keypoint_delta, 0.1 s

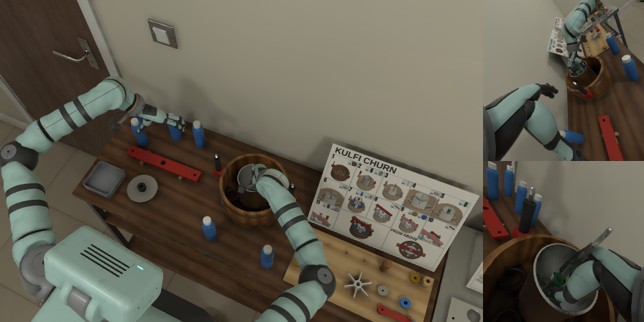R -6 1233 639, -27 96 0, 6 2 100, 19, tips 13 17 105, 13 61 105, 6 37 62. L -278 1059 724, 0 100 0, -100 0 -5, 81, tips 13 26 94, 18 -105 94, 4 -105 95. Base. Camera 1352, -3 86 50, 100 4 0

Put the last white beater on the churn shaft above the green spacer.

R500496499500499496501499505t500500500i500500500m500500500 L500500500t500500500i500500500m500500500
